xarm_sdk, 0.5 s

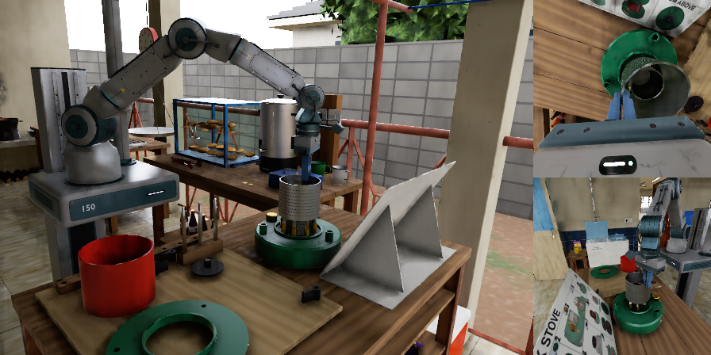R 515 420 1009, 0 0 -100, 38 -93 0, 3. Camera 1156 -418 1279, -67 70 -26, 72 69 2
arm.set_servo_cartesian([515.0, 420.1, 1009.2, -179.9, 0.1, 22.3])
arm.set_gripper_position(22)

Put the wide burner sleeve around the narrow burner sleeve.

arm.set_servo_cartesian([514.9, 419.5, 982.0, -180.1, 0.0, 22.2])
arm.set_gripper_position(0)
